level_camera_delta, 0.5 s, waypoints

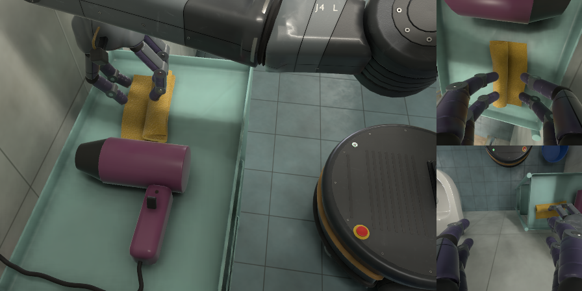R -86 256 729, 0 100 0, -15 0 -99, 151, tips 22 -87 176, 22 87 176, -22 87 176, -22 -87 176. L -148 499 501, 16 99 -1, -99 16 2, 41, tips 22 30 176, 22 -30 176, -22 -29 176, -22 30 176. Camera 1356, -1 81 59, 100 1 0

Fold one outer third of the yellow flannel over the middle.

R500500500 L481487501501500514500t500500500i500500500m500500500r500500500
